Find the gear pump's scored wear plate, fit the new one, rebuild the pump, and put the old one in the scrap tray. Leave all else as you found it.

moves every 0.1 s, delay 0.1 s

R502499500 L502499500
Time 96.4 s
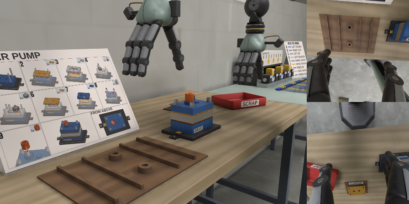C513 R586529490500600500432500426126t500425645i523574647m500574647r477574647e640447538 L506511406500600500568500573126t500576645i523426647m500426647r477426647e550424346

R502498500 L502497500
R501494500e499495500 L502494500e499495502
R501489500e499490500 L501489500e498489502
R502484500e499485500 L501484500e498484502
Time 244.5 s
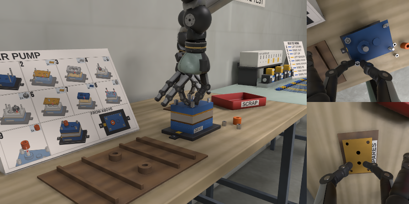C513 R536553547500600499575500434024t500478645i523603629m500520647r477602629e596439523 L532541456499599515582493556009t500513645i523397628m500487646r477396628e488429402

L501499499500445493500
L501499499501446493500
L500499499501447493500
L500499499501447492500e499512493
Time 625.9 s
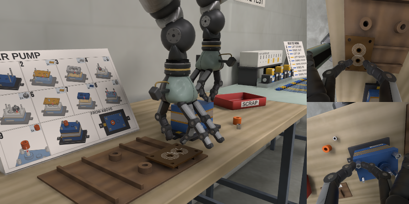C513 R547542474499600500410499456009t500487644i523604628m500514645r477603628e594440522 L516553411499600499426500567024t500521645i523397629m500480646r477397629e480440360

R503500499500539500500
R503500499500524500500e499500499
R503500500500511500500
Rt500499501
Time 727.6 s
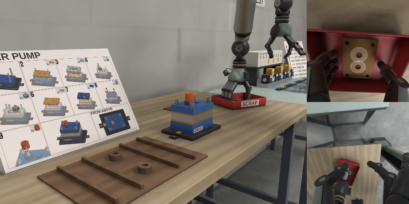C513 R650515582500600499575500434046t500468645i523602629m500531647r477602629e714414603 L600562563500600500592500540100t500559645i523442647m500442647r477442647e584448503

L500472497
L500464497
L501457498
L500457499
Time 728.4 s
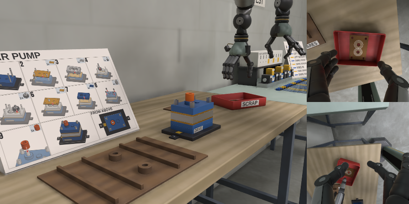C513 R650515582500600499575500434046t500468645i523602629m500531647r477602629e714414603 L599532563500600501592500540100t500559645i523442647m500442647r477442647e574428501

L500484498
L501489498
L500493498
L499495498
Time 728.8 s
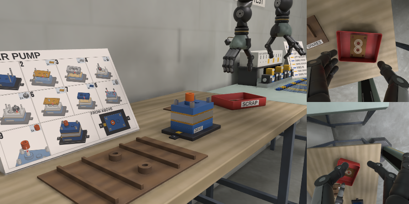C513 R650515582500600499575500434046t500468645i523602629m500531647r477602629e714414603 L599527563500600500592500540100t500559645i523442647m500442647r477442647e573425500

L499496498
hold
hold
hold
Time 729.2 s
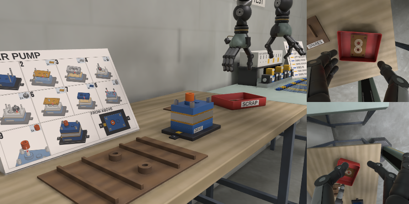C513 R650515582500600499575500434046t500468645i523602629m500531647r477602629e714414603 L599526563500600500592500540100t500559645i523442647m500442647r477442647e573425500

hold
hold
hold
hold
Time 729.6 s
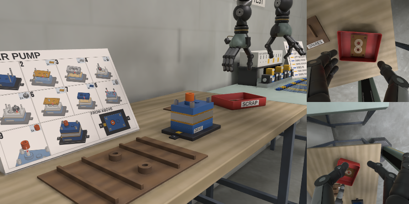C513 R650515582500600499575500434046t500468645i523602629m500531647r477602629e714414603 L599526563500600500592500540100t500559645i523442647m500442647r477442647e573425500

hold
hold
hold
hold
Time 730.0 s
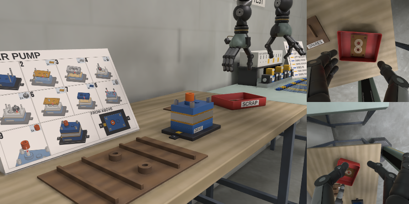C513 R650515582500600499575500434046t500468645i523602629m500531647r477602629e714414603 L599526563500600500592500540100t500559645i523442647m500442647r477442647e573425500

done
